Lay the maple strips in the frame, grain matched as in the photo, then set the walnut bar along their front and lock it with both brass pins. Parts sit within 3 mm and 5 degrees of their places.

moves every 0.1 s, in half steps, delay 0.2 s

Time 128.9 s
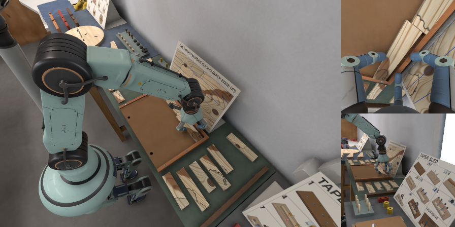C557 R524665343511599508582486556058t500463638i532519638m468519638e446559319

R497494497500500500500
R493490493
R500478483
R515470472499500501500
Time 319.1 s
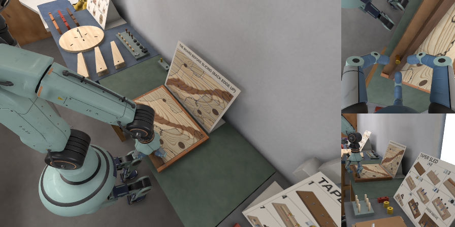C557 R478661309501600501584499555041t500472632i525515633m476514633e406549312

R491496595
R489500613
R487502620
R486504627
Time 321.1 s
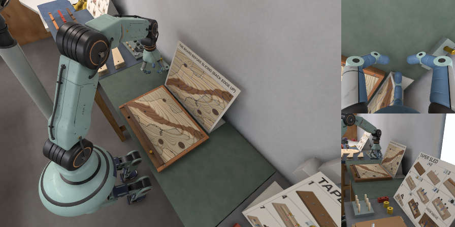C557 R477660433503600502583496555041t500472632i525515633m476514633e441575358

R532506588
R521510560
R512512536
R507506516
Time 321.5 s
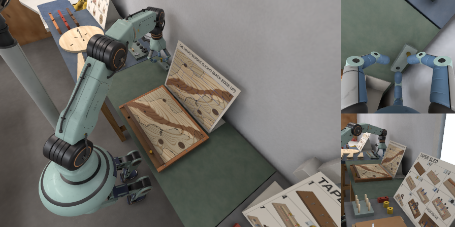C557 R484660454503600502583496555041t500472632i525515633m476514633e445596375

R504502504500502500500
hold
hold
hold
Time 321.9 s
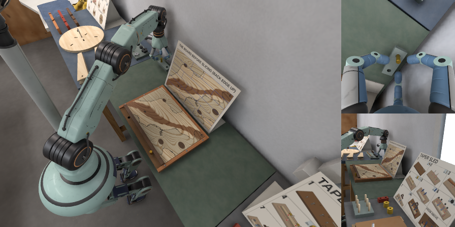C557 R485662457503600502584496555041t500472632i525515633m476514633e446600377

R501508501t500507500i495497500m504497500
R500514503
R499518501m504497500
R500516500t500503500i495497500m505497500
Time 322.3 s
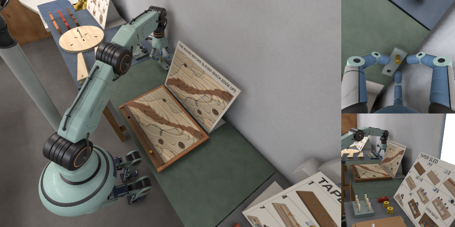C557 R485663457503600502584496555034t500476633i522513633m478513633e446600377

R500512500t500502500
R500510500t500502498i493496496m507496496
Rt500501500i499499500m501499500
Rt500504497i492495495m508496495
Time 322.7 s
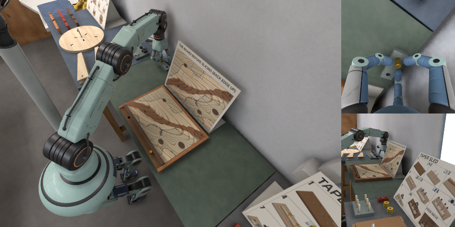C557 R485666457503600502584496555024t500480632i517510632m483510632e446600377

Rt500498501i501501501m499501501
Rt500499501i502501501m498501501
Rt500503502i498499503m501499503
Ri497499502
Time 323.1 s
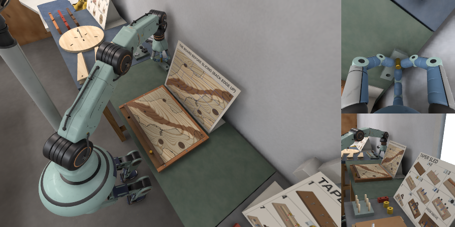C557 R485666457503600503584496555020t500480632i515508631m485509631e446600377

Rt500505500
Rt500505500i495497500m505498500
Rt500504500i495497500m505498500
Rt500504500m505497500
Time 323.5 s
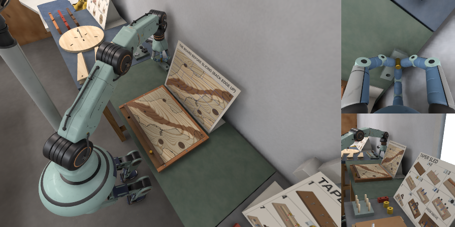C557 R485666457503600503584496555012t500486633i512507633m488507633e446600377

Rt500500499i498499498m502499498
Rt500502498i496497496m504497496
Rt500503496i494496494m505497494
Ri494497496m505497496
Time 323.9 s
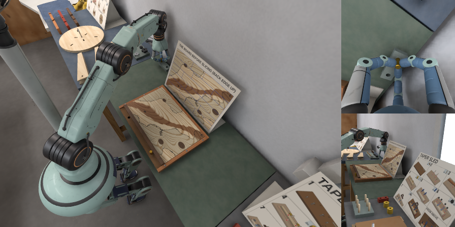C557 R485666457503600503584496555008t500487633i510506633m490506633e446600377

Rt500503498i495497496
R500498500
R500494500
R500490500
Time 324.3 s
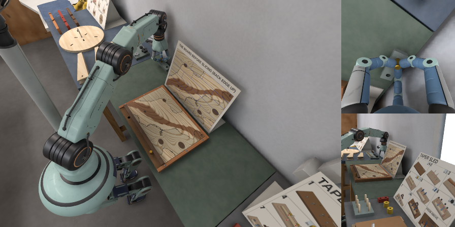C557 R485666457503600503584496555008t500487632i510505632m490505632e446600377

R500488500
R500484500
R500480500
R500478500
